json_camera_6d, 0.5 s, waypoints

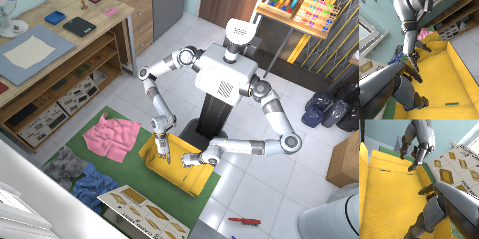R -87 202 1313, -9 51 86, 23 85 -48, 71, tips 17 -13 122, 29 105 124, 6 44 75, -13 40 67. L 50 248 1255, -9 54 83, 99 16 0, 25, tips 18 -18 125, 26 -76 125, 6 -44 71, -13 -40 63. Base. Camera 1274, 8 -53 -84
{"right": {"position": [-0.087, 0.202, 1.313], "rotation": [0.968, -0.157, 0.195, 0.234, 0.846, -0.479], "gripper": 0.071, "thumb": [0.017, -0.013, 0.122], "index": [0.029, 0.105, 0.124], "middle": [0.006, 0.044, 0.075], "ring": [-0.013, 0.040, 0.067]}, "left": {"position": [0.050, 0.248, 1.255], "rotation": [0.138, -0.823, 0.551, 0.987, 0.163, -0.003], "gripper": 0.025, "thumb": [0.018, -0.018, 0.125], "index": [0.026, -0.076, 0.125], "middle": [0.006, -0.044, 0.071], "ring": [-0.013, -0.040, 0.063]}, "base": [0.000, 0.000, 0.000]}

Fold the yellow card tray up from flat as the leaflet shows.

{"right": {"position": [-0.089, 0.213, 1.329], "rotation": [0.969, -0.155, 0.195, 0.232, 0.846, -0.480], "gripper": 0.070, "thumb": [0.017, -0.012, 0.122], "index": [0.029, 0.105, 0.124], "middle": [0.006, 0.044, 0.075], "ring": [-0.013, 0.040, 0.067]}, "left": {"position": [0.096, 0.238, 1.248], "rotation": [-0.201, -0.829, 0.521, 0.966, -0.080, 0.246], "gripper": 0.052, "thumb": [0.017, 0.000, 0.124], "index": [0.028, -0.093, 0.125], "middle": [0.006, -0.044, 0.075], "ring": [-0.013, -0.041, 0.067]}, "base": [0.000, 0.000, 0.000]}
